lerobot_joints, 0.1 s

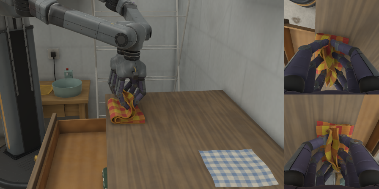R joints 73 0 -79 17 -106 80 -34, 776 -50 845, -4 -3 -100, -62 -78 5, 1, tips 22 -9 176, 22 12 177, -22 8 177, -22 -11 176. L joints 66 19 -80 58 -107 78 93, 685 13 835, -1 -6 -100, 57 82 -6, 0, tips 22 4 176, 22 -16 177, -22 -12 176, -22 7 175. Torso joints 704. Camera 1467 -866 1314, -57 73 -38, 79 62 1
{"right_j1.pos": 72.8, "right_j2.pos": -0.1, "right_j3.pos": -79.1, "right_j4.pos": 17.2, "right_j5.pos": -106.2, "right_j6.pos": 79.6, "right_j7.pos": -34.1, "right_grip.pos": 1, "right_thumb_x.pos": 22.2, "right_thumb_y.pos": -8.6, "right_thumb_z.pos": 176.4, "right_index_x.pos": 22.1, "right_index_y.pos": 11.5, "right_index_z.pos": 177.3, "right_middle_x.pos": -22.1, "right_middle_y.pos": 8.0, "right_middle_z.pos": 176.8, "right_ring_x.pos": -22.1, "right_ring_y.pos": -11.3, "right_ring_z.pos": 175.7, "left_j1.pos": 66.4, "left_j2.pos": 19.1, "left_j3.pos": -80.3, "left_j4.pos": 58.0, "left_j5.pos": -106.7, "left_j6.pos": 77.9, "left_j7.pos": 93.1, "left_grip.pos": 0, "left_thumb_x.pos": 21.6, "left_thumb_y.pos": 3.6, "left_thumb_z.pos": 175.6, "left_index_x.pos": 22.1, "left_index_y.pos": -16.0, "left_index_z.pos": 176.9, "left_middle_x.pos": -22.1, "left_middle_y.pos": -11.6, "left_middle_z.pos": 176.3, "left_ring_x.pos": -22.1, "left_ring_y.pos": 7.3, "left_ring_z.pos": 175.3, "t1.pos": 704.2}

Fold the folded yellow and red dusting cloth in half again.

{"right_j1.pos": 72.6, "right_j2.pos": -2.4, "right_j3.pos": -79.0, "right_j4.pos": 13.5, "right_j5.pos": -106.5, "right_j6.pos": 77.7, "right_j7.pos": -35.3, "right_grip.pos": 0, "right_thumb_x.pos": 22.1, "right_thumb_y.pos": 27.2, "right_thumb_z.pos": 153.2, "right_index_x.pos": 22.1, "right_index_y.pos": -39.6, "right_index_z.pos": 140.7, "right_middle_x.pos": -22.1, "right_middle_y.pos": -40.6, "right_middle_z.pos": 140.4, "right_ring_x.pos": -22.1, "right_ring_y.pos": 36.5, "right_ring_z.pos": 142.7, "left_j1.pos": 66.3, "left_j2.pos": 18.6, "left_j3.pos": -80.7, "left_j4.pos": 56.7, "left_j5.pos": -107.2, "left_j6.pos": 77.8, "left_j7.pos": 93.2, "left_grip.pos": 0, "left_thumb_x.pos": 22.0, "left_thumb_y.pos": -30.2, "left_thumb_z.pos": 152.8, "left_index_x.pos": 22.1, "left_index_y.pos": 34.3, "left_index_z.pos": 142.9, "left_middle_x.pos": -22.1, "left_middle_y.pos": 37.4, "left_middle_z.pos": 141.9, "left_ring_x.pos": -22.1, "left_ring_y.pos": -38.2, "left_ring_z.pos": 141.6, "t1.pos": 704.2}
